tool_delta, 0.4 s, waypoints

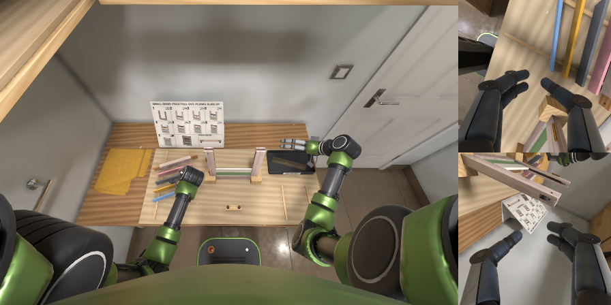R 249 700 437, -88 34 33, -45 -83 -33, 39, tips 0 -29 145, 12 28 146, -12 27 146. L -204 894 306, -16 98 -14, -35 8 93, 18, tips 0 18 145, 12 -17 147, -12 -17 147. Base. Head 0 60. Camera 1042, 0 87 49, 100 0 0

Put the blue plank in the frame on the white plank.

R500500500501500500501t500500501i500500499m500500499 L591539561499501499501t500500500i500501500m500500500 B500500500 E504500
